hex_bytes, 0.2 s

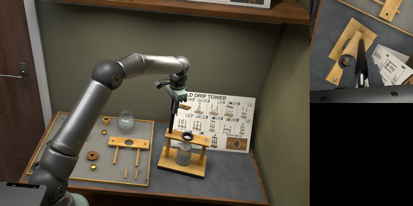R 151 802 1068, 0 100 0, -43 0 90, 17. Base. Camera 1910, 5 59 81, 100 -8 0

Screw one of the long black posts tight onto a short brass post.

8008008008038009C5FEF800800800
